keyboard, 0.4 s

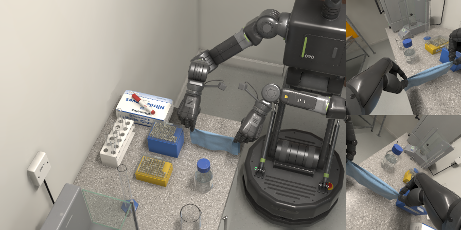R 9 1544 1251, -3 100 -9, -35 -10 -93, 0, tips 15 38 125, 18 51 126, 7 45 62, -10 43 56, -22 41 51. L 176 1542 1189, -38 92 5, 34 9 93, 0, tips 15 -40 123, 17 -54 124, 7 -45 62, -10 -43 56, -22 -42 51. Camera 1650, -3 76 65, 100 4 0

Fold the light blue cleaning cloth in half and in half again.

-
